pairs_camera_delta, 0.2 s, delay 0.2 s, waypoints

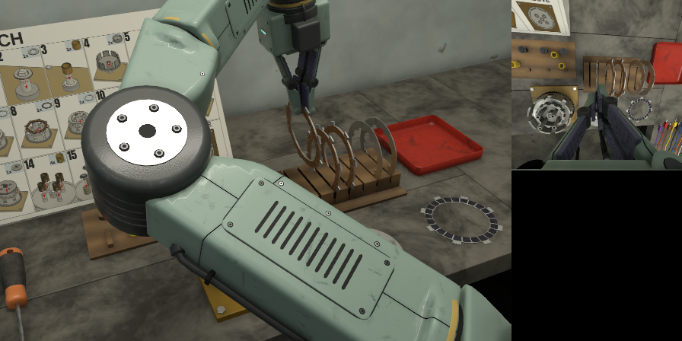R 64 -102 755, 13 77 63, 91 -34 24, 1. Base. Camera 538, -3 -82 -57

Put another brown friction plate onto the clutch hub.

position x=-40 y=+15 z=-38 rotation rx=+8.0 ry=+3.8 rz=-13.4 grip=-1 | base forward=+0 left=+0 turn_left=+0.0
